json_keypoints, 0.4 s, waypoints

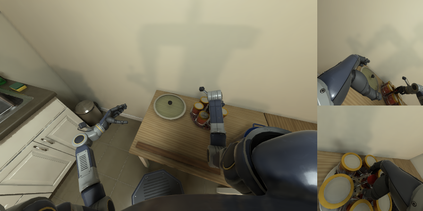R 471 -506 111, 0 0 -100, 35 -94 0, 51, tips 15 14 124, 23 80 126, 6 80 125, -10 40 66, -21 39 60. L 478 92 235, 3 -100 -7, -100 -3 0, 96, tips 16 12 122, 21 -106 124, 4 -106 125, -12 -107 121, -28 -105 102. Base. Camera 106 -18 743, 60 -14 -79, -23 -97 0
{"right": {"points": [471.2, -505.9, 230.6, 458.8, -472.2, 110.7, 483.7, -539.0, 110.6], "thumb": [14.9, 13.8, 124.3], "index": [23.3, 79.9, 125.7], "middle": [6.1, 80.3, 125.5], "ring": [-9.8, 40.0, 66.4], "little": [-21.5, 39.0, 60.1]}, "left": {"points": [474.0, 211.8, 243.0, 419.6, 90.4, 234.5, 535.5, 93.8, 234.6], "thumb": [15.5, 11.6, 122.5], "index": [20.9, -106.1, 124.1], "middle": [3.6, -105.7, 125.4], "ring": [-12.3, -106.9, 121.5], "little": [-27.9, -104.8, 102.0]}, "base": [0.0, 0.0, 0.000]}

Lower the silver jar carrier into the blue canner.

{"right": {"points": [470.7, -506.6, 231.2, 461.1, -480.4, 111.3, 480.3, -532.0, 111.2], "thumb": [15.0, 21.5, 124.3], "index": [23.3, 69.8, 125.7], "middle": [6.1, 71.1, 125.5], "ring": [-9.7, 39.2, 65.4], "little": [-20.9, 39.0, 59.4]}, "left": {"points": [474.6, 211.8, 242.6, 420.2, 90.4, 234.1, 536.1, 93.8, 234.2], "thumb": [15.3, 11.4, 123.1], "index": [20.9, -106.1, 124.3], "middle": [3.7, -105.7, 125.2], "ring": [-12.2, -107.1, 121.4], "little": [-27.7, -104.7, 101.9]}, "base": [0.2, 0.1, 0.001]}
